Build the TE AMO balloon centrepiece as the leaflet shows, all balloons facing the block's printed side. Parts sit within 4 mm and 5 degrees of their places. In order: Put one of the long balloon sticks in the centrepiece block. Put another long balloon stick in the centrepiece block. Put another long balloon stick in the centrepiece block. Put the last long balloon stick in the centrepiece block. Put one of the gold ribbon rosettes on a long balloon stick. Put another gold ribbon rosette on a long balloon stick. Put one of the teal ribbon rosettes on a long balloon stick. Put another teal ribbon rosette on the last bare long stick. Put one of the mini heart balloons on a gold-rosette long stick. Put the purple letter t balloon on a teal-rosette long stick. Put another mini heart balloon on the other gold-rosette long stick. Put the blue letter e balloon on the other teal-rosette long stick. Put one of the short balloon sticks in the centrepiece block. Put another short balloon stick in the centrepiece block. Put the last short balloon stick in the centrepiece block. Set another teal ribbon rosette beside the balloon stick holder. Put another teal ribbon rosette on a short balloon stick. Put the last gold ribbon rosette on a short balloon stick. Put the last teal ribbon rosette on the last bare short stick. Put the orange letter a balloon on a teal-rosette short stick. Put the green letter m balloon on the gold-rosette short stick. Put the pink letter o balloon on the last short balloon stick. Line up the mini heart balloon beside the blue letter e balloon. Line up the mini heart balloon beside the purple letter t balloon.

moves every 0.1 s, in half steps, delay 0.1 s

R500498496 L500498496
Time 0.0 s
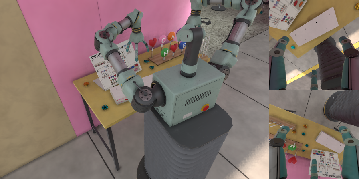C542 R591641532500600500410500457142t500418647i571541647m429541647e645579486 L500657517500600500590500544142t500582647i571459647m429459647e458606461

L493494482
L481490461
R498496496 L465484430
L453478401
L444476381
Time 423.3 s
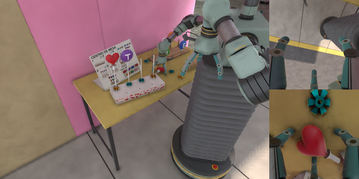C542 R552745586497600496449495414120t500432647i559534647m441534647e608643605 L564613403500600500521500598142t500582647i571459647m429459647e583584342

Rt500509500i496498500m509495500
Ri496498500m504498500
Rt500493500
Rt500496500i493496500m504498500
Rt500499500i493496500m505497500
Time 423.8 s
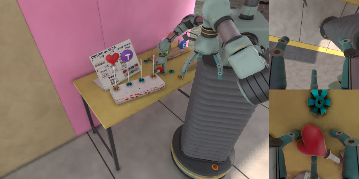C542 R552745586497600496449495414097t500443647i549528647m451528647e608643605 L564613403500600500521500598142t500582647i571459647m429459647e583584342

Rt500504500i495497500m506497500
Rt500505500
Rt500505500i498499500
Rt500505500m502499500
Rt500504500
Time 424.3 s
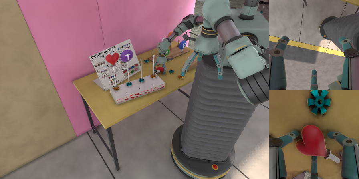C542 R552745586497600496449495414086t500445647i543525647m457525647e608643605 L564613403500600500521500598142t500582647i571459647m429459647e583584342

Rt500504500
Rt500501500
Rt500503500i495497499m505497499
Rt500503500i497498500m503498500
Rt500512500i496497500m504497500
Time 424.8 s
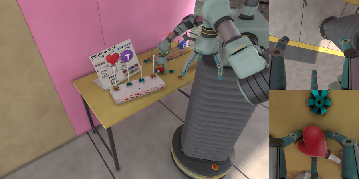C542 R552745586497600496449495414081t500449647i541524646m459524647e608643605 L564613403500600500521500598142t500582647i571459647m429459647e583584342

Rt500512500i496498500m504497500
Rt500505500i496498500m504497500
Rt500505500i496498500m505498500
Rt500505500i496498500m504498500
Ri496498500m505498500
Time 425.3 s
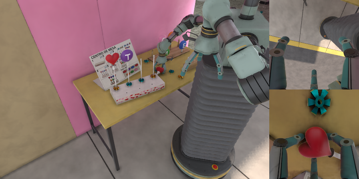C542 R552745586497600496449495414063t500461647i535520646m466520647e608643605 L564613403500600500521500598142t500582647i571459647m429459647e583584342

Rt500505500i496498500m504497500
Rt500505500i496498500m504497500
Rt500502500i496497500m504497500
Rt500502499i497498499m504498499
Rt500502499i497498499m504498499
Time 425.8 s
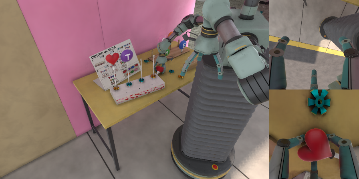C542 R552745586497600496449495414053t500467647i531518647m470517647e608643605 L564613403500600500521500598142t500582647i571459647m429459647e583584342

Rt500503499
R502492500
R504480500
R504468502
R502460500
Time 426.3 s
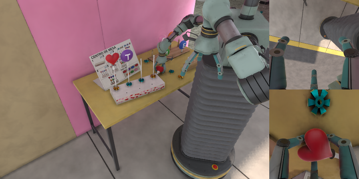C542 R552744586497600496449495414051t500468646i530517646m471517646e608643605 L564613403500600500521500598142t500582647i571459647m429459647e583584342

R502450500
R502438500t500503500i497498500m503498500
R502432500
R502434502
R502448500t500503499i497498499m503498499
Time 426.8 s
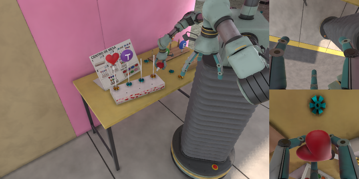C542 R552734587497600496449495414044t500471646i527516646m475515646e610637609 L564613403500600500521500598142t500582647i571459647m429459647e583584342

hold
Rt500503500m503498499
Rt500502500i498499500
hold
hold
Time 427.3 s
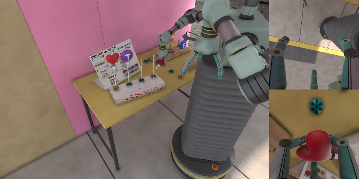C542 R552728587497600496449495414041t500473646i526515646m476514646e611634610 L564613403500600500521500598142t500582647i571459647m429459647e583584342

B500500499
B498498490
B496495473
B493492456
B490489444
B489488440
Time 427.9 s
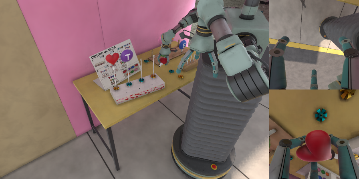C542 R562727594497600497443496418041t500473646i526515646m476514646e624634614 L561613409500600500528500596142t500582647i571459647m429459647e575584348

B490489443
B492491453
B495494468
hold
hold
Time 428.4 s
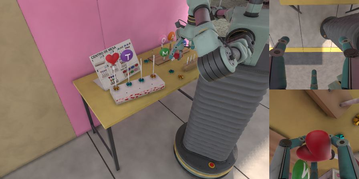C542 R593728611496600496429495430041t500473646i526515646m476514646e656634618 L558612431500600499546501589142t500582647i571459647m429459647e559584367

hold
hold
hold
R506498502500500500500
hold
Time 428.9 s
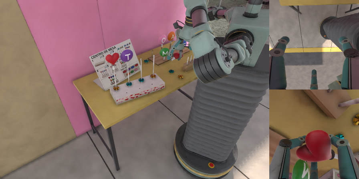C542 R592728611497600497429495430041t500473646i526515646m476514646e656634618 L557613430500600500546500589142t500582647i571459647m429459647e559584367

hold
hold
R498494496
R489482487506494502500
R478466471514486503500
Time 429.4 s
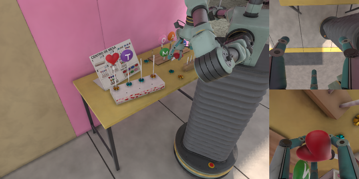C542 R593728611497600497429495430041t500473646i526515646m476514646e656634618 L557613430500600500546500589142t500582647i571459647m429459647e559584367

R461446454522478505500
R448430441528472506500
R438418436533468508500
R436414434535466508500
R436414434535466508500
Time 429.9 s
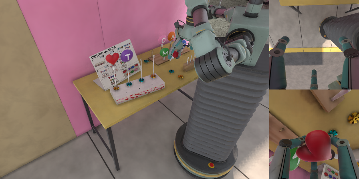C542 R585717603493599511440504420041t500473646i526515646m476514646e649631618 L557613430500600500546500589142t500582647i571459647m429459647e559584367

R437414432535466508500
R438414434537466508500i497499500m502500500
R438416434537466508500
R438418436537466508500
R440422438535466508500
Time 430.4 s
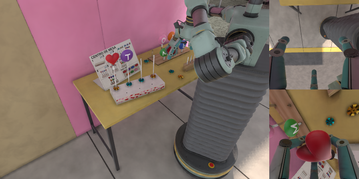C542 R571700590483593532460523411041t500473646i526515646m475515646e632625615 L557613430500600500546500589142t500582647i571459647m429459647e559584367

R442424440534466506500m503499499
R442424442534466506500
R444424444535464508500
R444426446535464508500
R445428450537466508500
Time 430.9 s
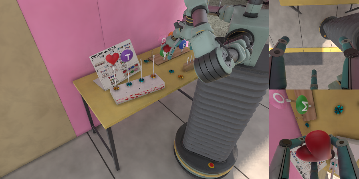C542 R556683578467581549482546413041t500473646i526515646m476515646e611615604 L557613430500600500546500589142t500582647i571459647m429459647e559584367

R445432451537466508500i497499499
R447436455535466508500
R451438457535466508500m502499500
R455442461535466508500
R459444463535466508500
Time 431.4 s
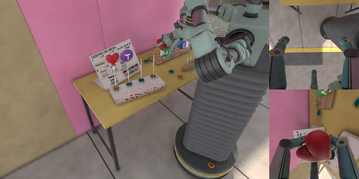C542 R545671569452567557498564423040t500473646i525515646m476515646e601609596 L557613430500600500546500589142t500582647i571459647m429459647e559584367

R460446465535466508500i498500500
R460448467535464510500m503499499
R462454470535464508500
R466458472535464508500i498499499
R472462476537466508500t500502500i498498499m503498499
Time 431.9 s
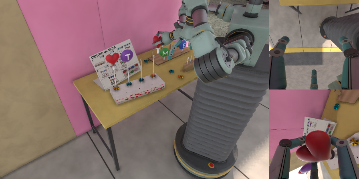C542 R535660562435550558511581442040t500473646i525515646m476515646e596605590 L557613430500600500546500589142t500582647i571459647m429459647e559584367

R477468479535466508500t500502500m502498500
R479474483535466508500t500501501i500499501m500499501
R483480485535464508500t500503501i499499501m501499501
R487486489535464508500t500503501i498499501m502498501
R491490493535466508500t500504500i497498500m503498500
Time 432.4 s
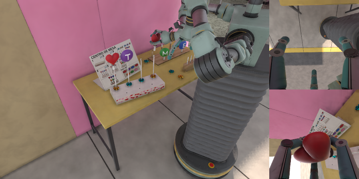C542 R529653557418531549518594471034t500477647i523514646m478513646e595603589 L557613430500600500546500589142t500582647i571459647m429459647e559584367

R496494496535466508500t500505500i497498500m504498500
R500500498531468508500t500505500i497498500m504498500
R502518500522476507500t500505500i497498500m504498500e511518515
R502532502514484503500t500505500i497498500m504498500e511542515
R502530504508492501500t500505500i496498500m504498500e509546511
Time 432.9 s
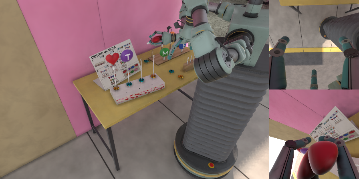C542 R527653556409518536518598494024t500483647i520511646m483510647e597602590 L557613430500600500546500589142t500582647i571459647m429459647e559584367

Rt500505500m504498500
R504504502t500505500i496498500m504497500
R504500500t500505500i496498500m504497500
Rt500505500i496498500m505497500
Rt500505500i496498500m505497500
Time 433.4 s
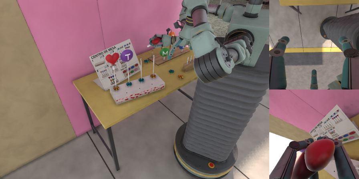C542 R527657556407517534517598498010t500491647i515508646m488506647e598608592 L557613430500600500546500589142t500582647i571459647m429459647e559584367

Ri496498500m501500500
Ri496498500
R504498504i496498500
Ri495497500
Ri495497500
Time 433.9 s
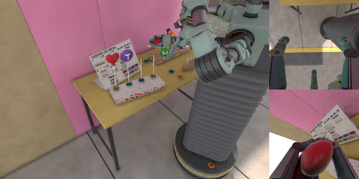C542 R527657556407517534517598498003t500495647i510506647m490506647e598608592 L557613430500600500546500589142t500582647i571459647m429459647e559584367

Rt500502499i498499499m502498499
Rt500504498i495497497m506497497
hold
Rt500505498m505497498
hold
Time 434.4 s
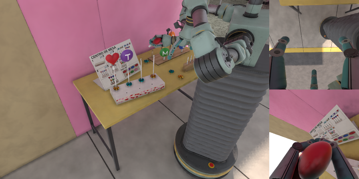C542 R527657557407517534517598498000t500496647i508505647m491505647e598608593 L557613430500600500546500589142t500582647i571459647m429459647e559584367

Rt500504498
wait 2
R502496502502502500500 L499504514502494494500
R500496502506502498500 L492512531503486486500
R498496500508504495500 L485522549504478476500
R496496502508504495500 L478528564506474470500
R496496500508504495500 L476532570506470468500
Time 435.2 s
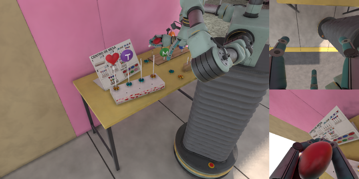C542 R527657557408517535518598500000t500496647i508505647m491505647e598608592 L556615434506600501540496591142t500582647i571459647m429459647e557584369

R498496500508504493500 L477534574508468465500
R498496500510504493500 L477536574508466465500
R500496500510504495500 L475536574508466465500
R498496500510502495500 L475536574506466466500
R498496502508504495500 L477534574506468464500
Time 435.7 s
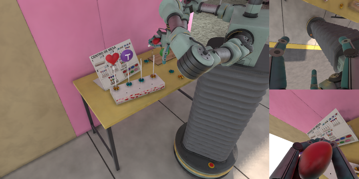C542 R525657557410519539523597506000t500496647i508505647m491505647e596607590 L550623450532594510514485598142t500582647i571459647m429459647e546588379

R496496502508504495500 L477534572504466464500
R498496502508504495500 L476534570504466464500
R498496500510504493500 L478532566502466466500
R498496500510504493500 L478530562500466466500e470524538
R498496500510504495500 L480528559498466464500
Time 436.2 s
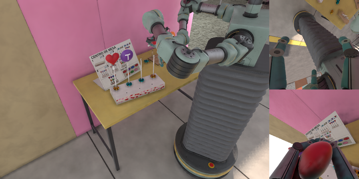C542 R524657557411520542526596511000t500496647i508505647m491505647e594606588 L546629463549584520489483598142t500582647i571459647m429459647e540593386

R498496500508504495500 L482528557496466464500
R500496500508502495500 L484528555496468464500
R498498500508502495500 L483526553494468464500
R498496502508504495500 L483524551494468464500
R498496502508504495500 L483524551494468464500
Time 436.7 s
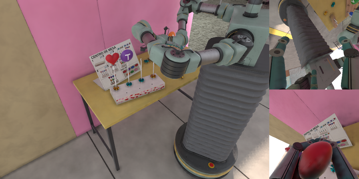C542 R523656557413520545530594516000t500496647i508505647m491505647e593605586 L542635475564571531464492593142t500582647i571459647m429459647e535598393

R498496502510504493500 L485524553494466464500
R498496502510504493500 L485524553494466464500
R498496500510504493500 L487524553494466464500
R498498500508504495500 L487524553494468464500
R498498500508504495500 L487526551494468464500
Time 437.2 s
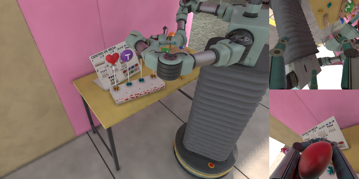C542 R522656558415521549535591521000t500496647i508505647m491505647e591604584 L538640486571555544443509582142t500582647i571459647m429459647e532606399

R498498502508504495500 L487526549494468464500
R500496502508504495500e491488487 L489524545492470464500
R500496500510504495500 L492520539492472464500
R500496500510504495500 L496516532490474467500
R498496500510504493500 L496516526490474467500
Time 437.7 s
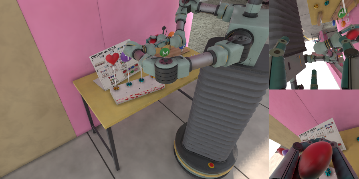C542 R521656558417521552539589525000t500496647i508505647m491505647e589603581 L536645496573540556432529567142t500582647i571459647m429459647e530613403

R498496502508504493500 L498514524488476467500
R498496500508502495500 L497512522488476467500e499518508
L499510522488476467500
L497510522488476469500
R504496502 L499512522488478469500
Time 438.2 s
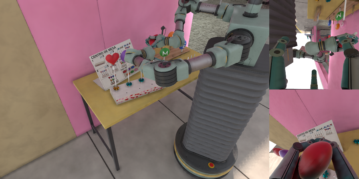C542 R520656558419521555542586529000t500496647i508505647m491505647e588603579 L534648501570528566431551552142t500582647i571459647m429459647e530618403

L501512522488478467500
L501512522488478467500
L499512520488476467500
L499512520488476467500
L499512522488476467500
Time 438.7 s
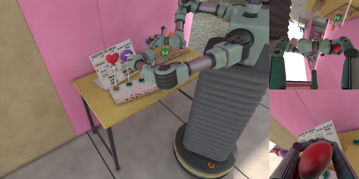C542 R520656558419521555542586530000t500496647i508505647m491505647e588602579 L533651506563517575439572534142t500582647i571459647m429459647e531623403

L499512522488478467500
L499512522488478467500
L499512522488478469500
L501512522488478469500
L501508520490480471500
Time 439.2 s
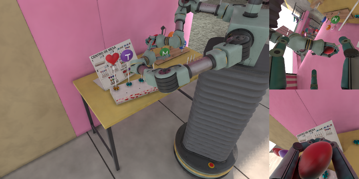C542 R520656558419521555542586530000t500496647i508505647m491505647e588602579 L532653510555511583452586520142t500582647i571459647m429459647e532626402

L501506516490482475500
hold
hold
L504498504
hold
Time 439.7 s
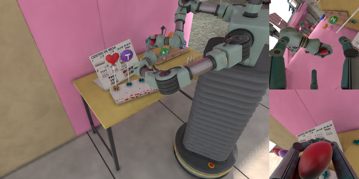C542 R520656558419521555542586530000t500496647i508505647m491505647e588602579 L531655513547509588464593510142t500582647i571459647m429459647e533627401

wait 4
L504496502
hold
hold
R506498498494506498500 L504496502
R508500495486512495500
R510502493478518493500
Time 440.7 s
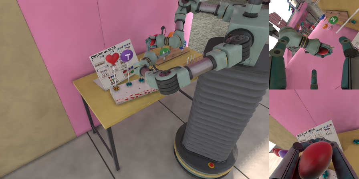C542 R520656558420522556543586528000t500496647i508505647m491505647e588603579 L532655514547509588465593510142t500582647i571459647m429459647e533627401

R510502493471522492500
R511504491469524492500
R511502491467524490500
R511502491467524490500
R510500493467524490500
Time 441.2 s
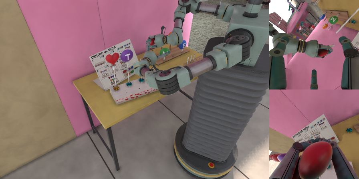C542 R522658557431538561551586503000t500496647i508505647m491505647e587602577 L532655514547509588465593510142t500582647i571459647m429459647e533627401

R510502493467524490500
R510502493467524492500
R512504493467526492500
R512504493467526490500
R512504493467524490500
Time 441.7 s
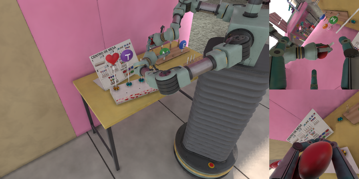C542 R523660555446558561554579472000t500496647i508505647m491505647e587599576 L532655514547509588465593510142t500582647i571459647m429459647e533627401

R512504493467524490500
R512502495467524492500
R512502495467524492500
R512502495467524490500
R512504495467524490500
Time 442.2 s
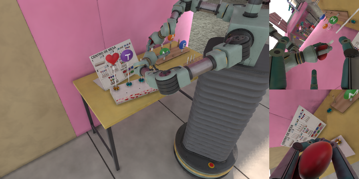C542 R525661554459573555552568448000t500496647i508505647m491505647e587599577 L532655514547509588465593510142t500582647i571459647m429459647e533627401

R512506495467524492500
R512508495471522492500
R508520497480516495500
R506530500488508497500
R506528502
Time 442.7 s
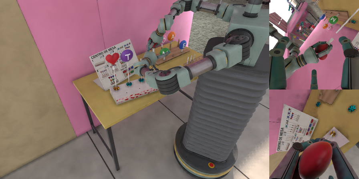C542 R527664552470584545546554429000t500496647i508505647m491505647e589599579 L532655514547509588465593510142t500582647i571459647m429459647e533627401

hold
hold
hold
hold
L500498498500504506500
L498498494501510514500
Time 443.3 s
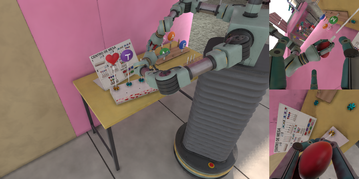C542 R527667552471585543546552428000t500496647i508505647m491505647e589602580 L532655514547509588464593510142t500582647i571459647m429459647e533627401

L493498490501516522500
L491498489502520528500
L487500487502522532500
L487500485502522534500
L489500485500524534500
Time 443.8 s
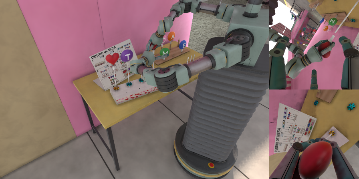C542 R527667552471585543546552428000t500496647i508505647m491505647e589602580 L530655511554515583453587516142t500582647i571459647m429459647e531625404

L489498485500524534500
L491496487500524534500
L491498487502524534500
L491498491502524532500
L491498493502524532500
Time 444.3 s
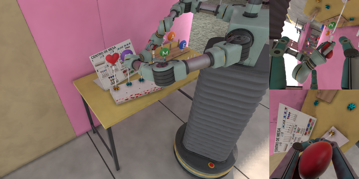C542 R527667552471585543546552428000t500496647i508505647m491505647e589602580 L527656508562528573437573526142t500582647i571459647m429459647e529621408

L492498497502522532500
L492498501502522534500
L492498505502522534500
L493498509502524534500e489472543
L495498510502524534500
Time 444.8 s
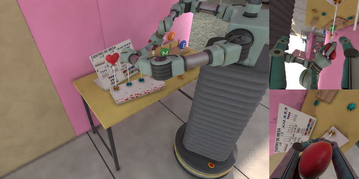C542 R527667552471585543546552428000t500496647i508505647m491505647e589602580 L525657507565541564427557538142t500582647i571459647m429459647e527617413

L495500510500524534500
L495500510500524534500
L495498510502524534500
L495498512502524532500
L495498512502522532500
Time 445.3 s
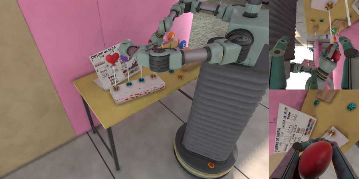C542 R527667552471585543546552428000t500496647i508505647m491505647e589602580 L523658509564555553424538552142t500582647i571459647m429459647e526611420

L497498512502520530500
L499498510502516526500
L500496506501512516500
L502498504501506508500
hold
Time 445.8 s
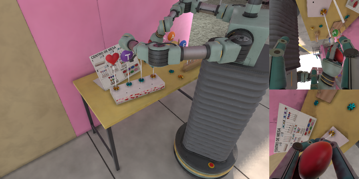C542 R527667552471585543546552428000t500496647i508505647m491505647e589602580 L521658510559566546426523563142t500582647i571459647m429459647e525607425

hold
hold
R507500508
R509504515
R511508521
R511512519
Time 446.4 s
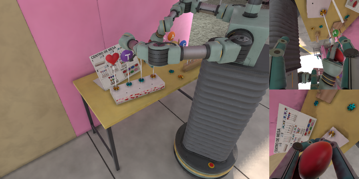C542 R528668554471585543546552428000t500496647i508505647m491505647e589602580 L521658510559567546426522563142t500582647i571459647m429459647e525607425

R509514513
R507514508 L504496500
R504510504
hold
hold
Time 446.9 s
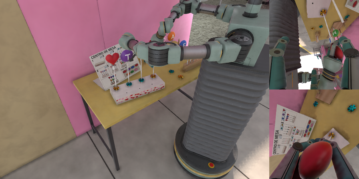C542 R529671556471585544546552428000t500496647i508505647m491505647e590605582 L521658510559567546426522563142t500582647i571459647m429459647e525607425

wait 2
R504504500
R504510498
R504514500
R504516500
hold
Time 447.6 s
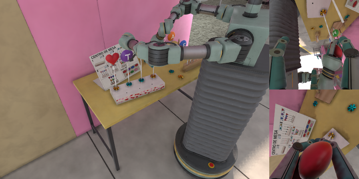C542 R529673556471585543546552428000t500496647i508505647m491505647e590606582 L521658510559567546426522563142t500582647i571459647m429459647e525607425

hold
hold
hold
R504508502
R504518502
